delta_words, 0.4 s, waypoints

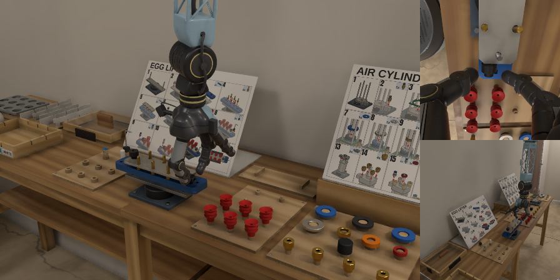R -45 491 1054, -2 100 9, 58 -6 81, 35, tips 0 -30 176, 30 124 157, 0 28 178, -30 122 160. Base. Camera 1381, 0 36 93, 100 1 0

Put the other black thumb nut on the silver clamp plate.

R left 7 up 2 away 6 tipnear 14 tipright 20 close 1t500500500i500500500m500500500r500504496 B500500500
